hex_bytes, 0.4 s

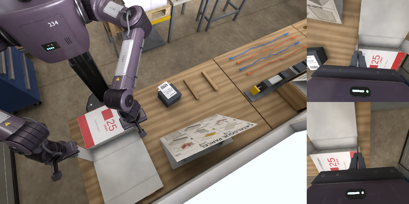R -359 693 42, 1 100 -1, -89 0 -46, 3. L -84 693 182, 0 100 -1, -89 -1 -45, 3. Base. Camera 908, 0 91 41, 100 -1 0

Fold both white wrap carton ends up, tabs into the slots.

6228097DD7F78077FFF7A6188037E0805801807F6C800800800
